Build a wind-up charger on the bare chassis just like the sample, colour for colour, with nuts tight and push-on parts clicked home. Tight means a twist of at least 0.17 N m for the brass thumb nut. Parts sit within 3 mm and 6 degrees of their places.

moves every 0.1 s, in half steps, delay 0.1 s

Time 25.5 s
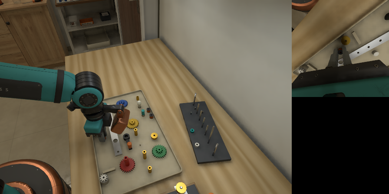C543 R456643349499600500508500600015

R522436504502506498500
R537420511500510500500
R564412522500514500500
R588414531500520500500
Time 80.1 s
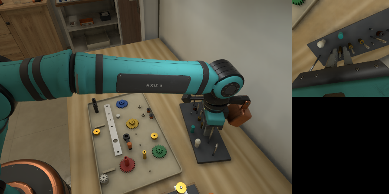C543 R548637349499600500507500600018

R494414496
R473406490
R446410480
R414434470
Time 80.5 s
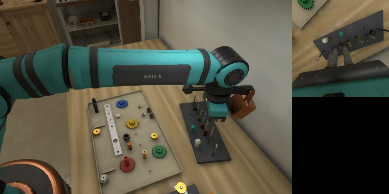C543 R546624348500600500507500600018

R391462464500502500505
R379486459
R372500456
R370508455500500500497
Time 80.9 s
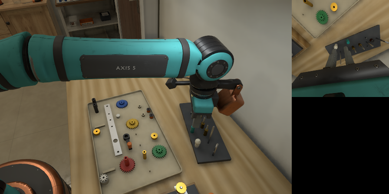C543 R533618343500600501508499600023

R370512453
R372520453
R376526452
R388538455
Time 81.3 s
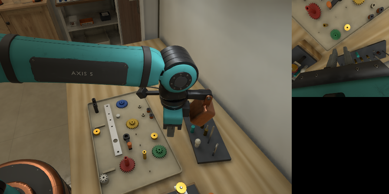C543 R512620336500600501508499600020

R403544462
R430550474
R455548486
R475534494
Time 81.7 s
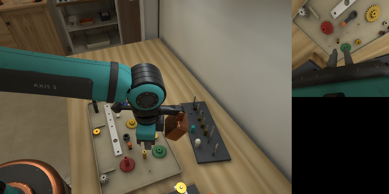C543 R496627330500600501508499600020

hold
hold
hold
hold
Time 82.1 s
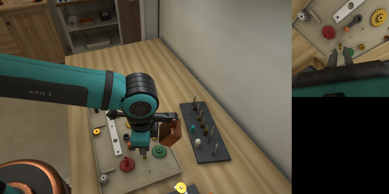C543 R494631329500600501508499600020

R500508498
R500520498
R500528498
R500528500
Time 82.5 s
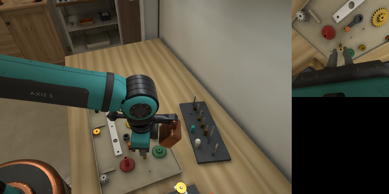C543 R494633329500600501508499600020

R498522500
R498516500
hold
R500504500
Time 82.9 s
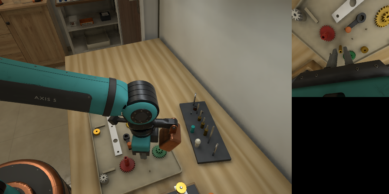C543 R494637329500600501508499600020

hold
R498498500500500500480
R498498500
hold
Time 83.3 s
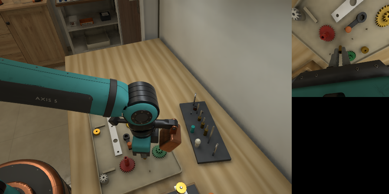C543 R494637329500600501508499600010

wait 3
R498480498
R502460498
R512432499
R528412504
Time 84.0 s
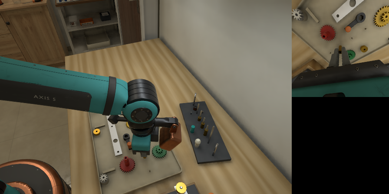C543 R494634329500600501508499600010

R553404512
R578404520
R600414526
R613426529
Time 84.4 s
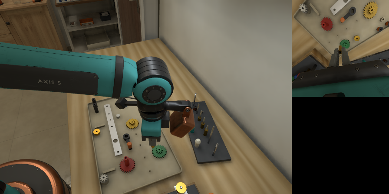C543 R503620330500600501508499600010

R623438530
R627448530
R629454529
R629462529
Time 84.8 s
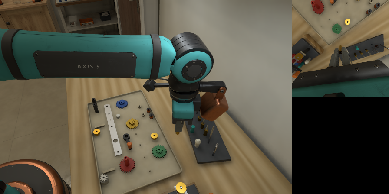C543 R522610335499600500508500600010

R625474530
R617488526
R592508521
R563522513
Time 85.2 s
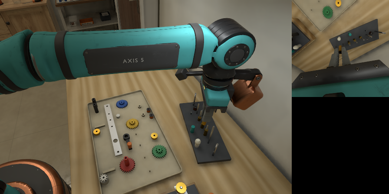C543 R544607340499600500508500600010

R535520505
hold
R504502500
hold
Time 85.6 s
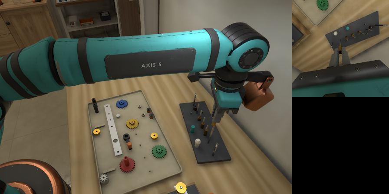C543 R548609340499600501508499600010

hold
hold
R500502500
R500508500
R500514498
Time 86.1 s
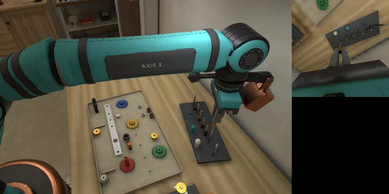C543 R549610340500600501508499600010

R500514498
R498510498
hold
R498500500
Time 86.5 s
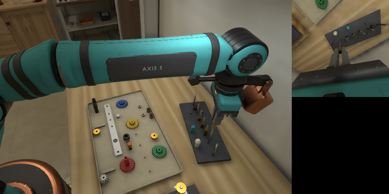C543 R549612340500600501508499600010

hold
hold
R498512500
R496526500
R496546500
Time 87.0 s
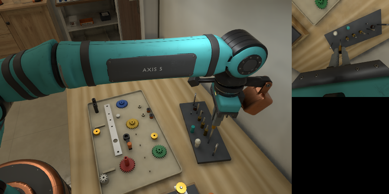C543 R549613340500600501508499600010

R498558500
R498566500
R498572498
R498570496
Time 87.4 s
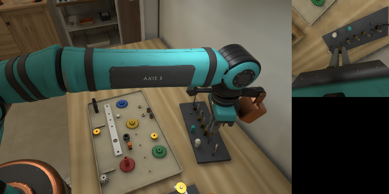C543 R549623340499600501508499600010

R500564496
R500550498
R498536498
R498520498
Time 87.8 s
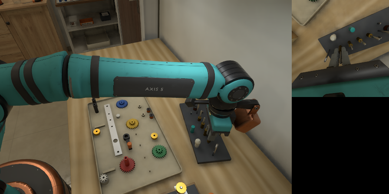C543 R549633340499600501508499600010

hold
hold
hold
R498498498500500500514
R498498498500500500508
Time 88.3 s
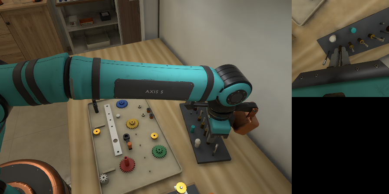C543 R549635340500600501508499600010

hold
hold
hold
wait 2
R500480500
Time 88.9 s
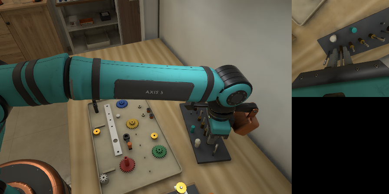C543 R549635340500600501508499600018

R500460500
R500428500
R500404498
R496382498
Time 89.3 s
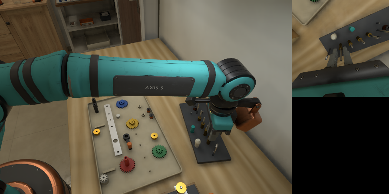C543 R549629340500600501508499600018

R486378501500498500500
R456400524500492500500
R421436546500486500504
R394474566500480500500
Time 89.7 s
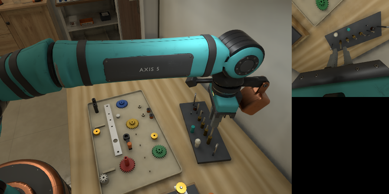C543 R546612341500600501506499600020

R382504574500476500500
R380524577500472500500
R379534575500472500500
R384542576500472500500
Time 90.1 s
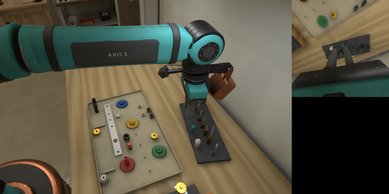C543 R526613354500600500491500600022

R388550578500472500505
R391560575500472500500
R397568568500472500500
R408576556502474500500
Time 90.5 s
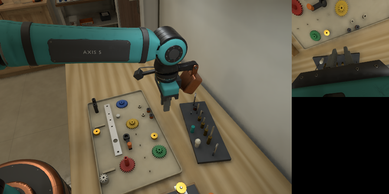C543 R511621365500600500477500597022

R427580543502478500500
R450576529502484501497
R471564518
R484542509
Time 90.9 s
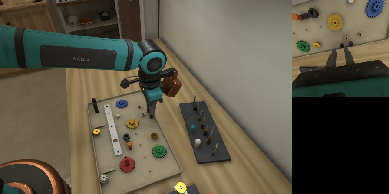C543 R500633372500600500466500594024

hold
hold
hold
hold
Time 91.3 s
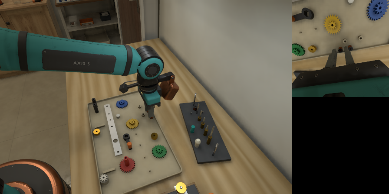C543 R498637373500600501465499594024

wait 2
R503506499
R505516498
R507526498
R504526500
R500522500
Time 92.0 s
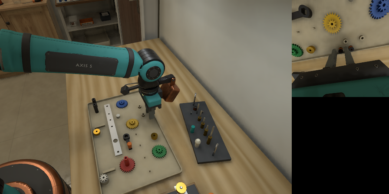C543 R499640373499600500465499594024

R498514499
R499508497
hold
hold
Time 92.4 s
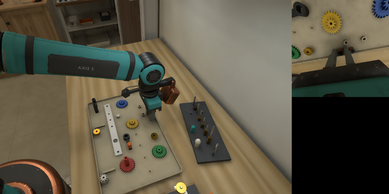C543 R499643373500600501465499594024

R498498499500500500476
hold
hold
hold
hold
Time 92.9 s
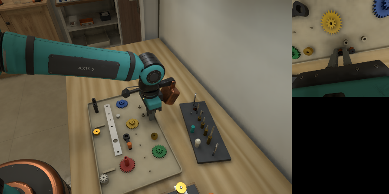C543 R499643373500600500465499594015

hold
R498482499
R502464501500502500500
R511438500500508500500
R528418500500518500500
R553404500500530500500
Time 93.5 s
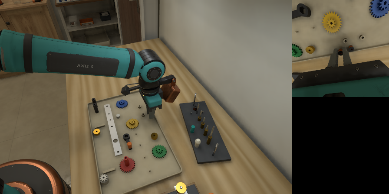C543 R500639373500600500466499594015

R577398502500540500500
R595406504500544500500
R603416506500546500500
R608426507500546500500
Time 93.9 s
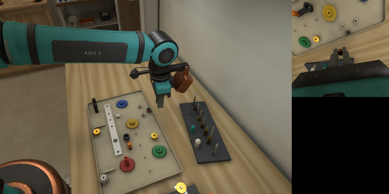C543 R510624373499600501485499599015

R612434506500548500500
R618446505500548500500
R622460505500548500500
R625484507500548500500
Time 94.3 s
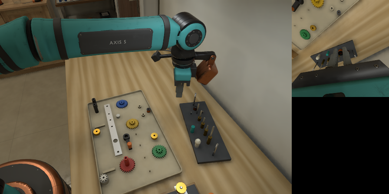C543 R530612374499600501514499599015

R619514508500546500500
R593558508500538500500
R561594506499528498500
R531610503499516498500
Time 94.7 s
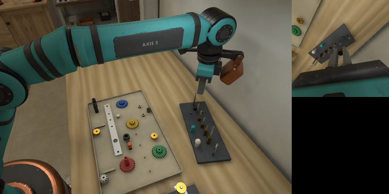C543 R547614376499600501535499594015

R513606499
R501590497
R496570495
R496542495
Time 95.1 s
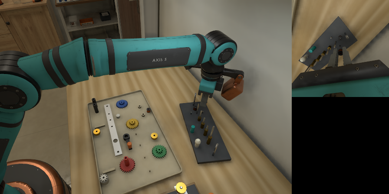C543 R551631376500600501541500591015

hold
hold
hold
hold
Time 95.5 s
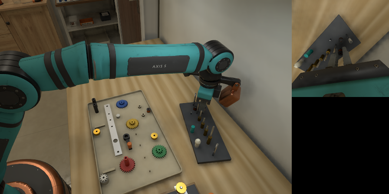C543 R551637376500600501541500591015

R499502498
R500506500
R501510497
R501512497
R499510498
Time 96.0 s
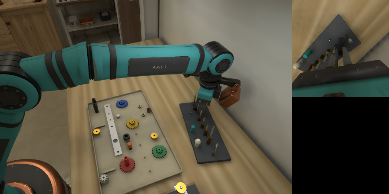C543 R551638376500600501541500591015

R499506498
hold
hold
hold
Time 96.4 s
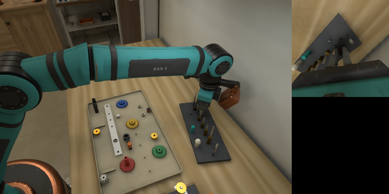C543 R551639375500600501541500591015

R499502498
R497508499
R497512499
R497512499
R497508499
